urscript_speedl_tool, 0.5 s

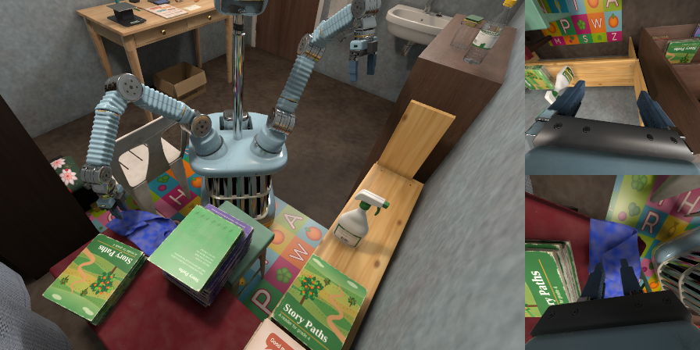R -498 933 620, 7 100 -1, 14 0 99, 30. L 410 466 967, 21 94 -27, 79 0 61, 94. Camera 1476, 5 73 68, 100 -7 0

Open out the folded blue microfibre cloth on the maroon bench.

speedl(in_tool([-0.003, -0.001, 0.068, 0.02, 0.12, 0.52]), a=5) # right
rq_move(174) # right
speedl(in_tool([0.000, 0.000, 0.000, 0.00, 0.00, 0.00]), a=5) # left
rq_move(0) # left
